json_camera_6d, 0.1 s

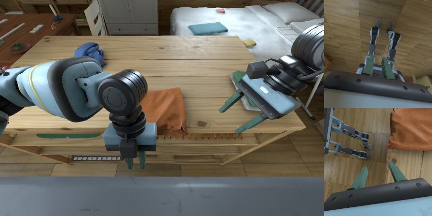R 195 30 341, -40 64 65, -34 -76 55, 60. L -69 150 331, 0 87 50, 100 0 0, 22. Base. Head 0 55. Camera 1270, 0 -57 -82
{"right": {"position": [0.195, 0.030, 0.341], "rotation": [-0.852, 0.005, -0.524, -0.341, -0.765, 0.547], "gripper": 0.060}, "left": {"position": [-0.069, 0.150, 0.331], "rotation": [0.001, -0.499, 0.866, 1.000, 0.004, 0.001], "gripper": 0.022}, "base": [0.000, 0.000, 0.000], "head": [0.001, 0.960]}

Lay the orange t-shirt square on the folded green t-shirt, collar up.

{"right": {"position": [0.195, 0.030, 0.342], "rotation": [-0.837, 0.034, -0.547, -0.369, -0.772, 0.517], "gripper": 0.060}, "left": {"position": [-0.072, 0.148, 0.332], "rotation": [0.010, -0.511, 0.860, 1.000, -0.009, -0.017], "gripper": 0.026}, "base": [0.000, 0.000, 0.000], "head": [0.001, 0.961]}
